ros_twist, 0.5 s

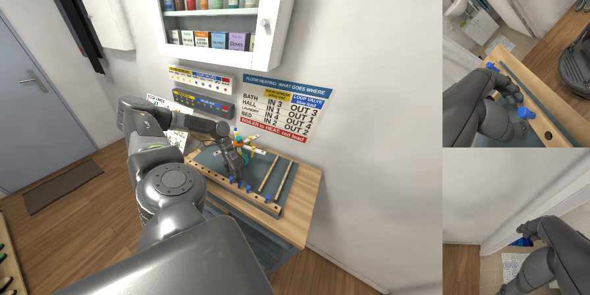R 540 -176 609, -1 0 -100, 100 0 -1, 96, tips 15 -12 123, 21 106 124, 4 106 125, -13 107 122, -28 104 102. L 252 446 91, 0 0 -100, -26 97 0, 31, tips 15 -24 124, 24 -70 125, 6 -70 125, -10 -40 66, -22 -39 59. Base. Head 65 40. Camera 27 79 634, 32 69 -65, 90 -43 0

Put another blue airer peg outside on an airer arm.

right_twist: {linear: {x: 0.000, y: 0.000, z: 0.000}, angular: {x: 0.00, y: 0.00, z: 0.00}}
right_gripper: {position: 0.096}
right_thumb: {thumb_x: 0.000, thumb_y: 0.000, thumb_z: 0.000}
right_index: {index_x: 0.000, index_y: 0.000, index_z: 0.000}
right_middle: {middle_x: 0.000, middle_y: 0.000, middle_z: 0.000}
right_ring: {ring_x: 0.000, ring_y: 0.000, ring_z: 0.000}
right_little: {little_x: 0.000, little_y: 0.000, little_z: 0.000}
left_twist: {linear: {x: -0.001, y: 0.000, z: -0.009}, angular: {x: 0.00, y: 0.00, z: 0.00}}
left_gripper: {position: 0.018}
left_thumb: {thumb_x: 0.000, thumb_y: -0.014, thumb_z: 0.000}
left_index: {index_x: 0.000, index_y: 0.017, index_z: 0.000}
left_middle: {middle_x: 0.000, middle_y: 0.015, middle_z: -0.001}
left_ring: {ring_x: 0.000, ring_y: 0.000, ring_z: 0.000}
left_little: {little_x: 0.000, little_y: 0.000, little_z: 0.000}
cmd_vel: {linear: {x: 0.000, y: 0.000}, angular: {z: 0.000}}
head: {pan: 0.00, tilt: 0.00}
